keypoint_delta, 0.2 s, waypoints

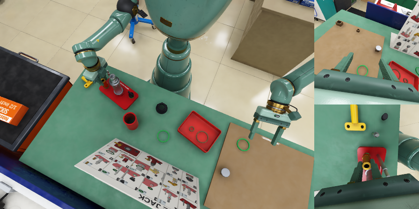R -261 768 430, 6 100 -3, 41 1 91, 23. L 417 689 130, -21 62 -76, -96 0 27, 76. Base. Camera 853, 1 93 37, 100 -1 0

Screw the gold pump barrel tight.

R500500499504501526496500477 L500500500
